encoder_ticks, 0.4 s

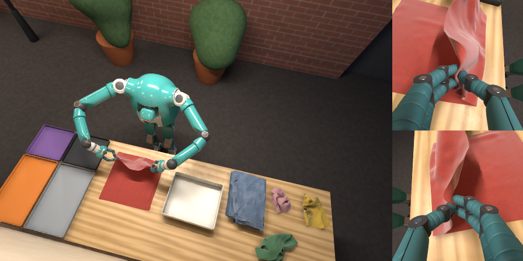R joints 66 64 -62 88 -60 61 -145, 499 -159 933, 1 66 -75, 99 -13 -11, 0, tips 0 -9 145, 12 0 146, -12 3 147. L joints 66 62 -60 88 -63 61 -142, 500 142 934, 1 -66 -75, -99 -13 10, 0, tips 0 8 145, 12 -5 147, -12 -4 147. Torso joints 486. Base. Camera 962 494 2483, -48 -6 -87, -22 97 5
2803,2773,1345,3049,1362,2739,399,0,0,-9,145,12,0,146,-12,3,147,2800,2749,1364,3055,1330,2740,433,0,0,8,145,12,-5,147,-12,-4,147,486,0,0,2048

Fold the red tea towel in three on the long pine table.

2848,2735,1286,3008,1303,2745,538,0,0,17,130,12,-20,135,-12,-20,134,2842,2713,1308,3006,1278,2753,560,1,0,-18,130,12,17,135,-12,17,135,486,0,0,2048
